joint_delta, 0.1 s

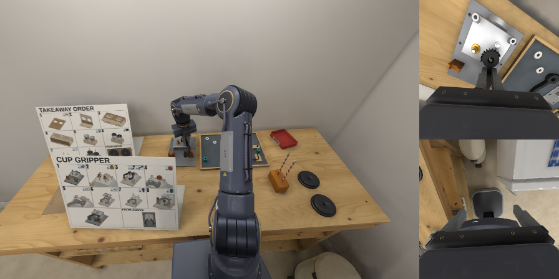R joints -39 18 -3 97 -16 77 41, 373 -49 254, 0 0 -100, 0 -100 0, 110. L joints 78 31 -47 78 35 65 -19, -81 683 80, 0 0 -100, 94 34 0, 10. Torso joints 531. Base. Head 84 45. Camera -20 83 687, 7 70 -71, 99 -11 0

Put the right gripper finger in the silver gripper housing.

L500502501502502496499490 B500500500
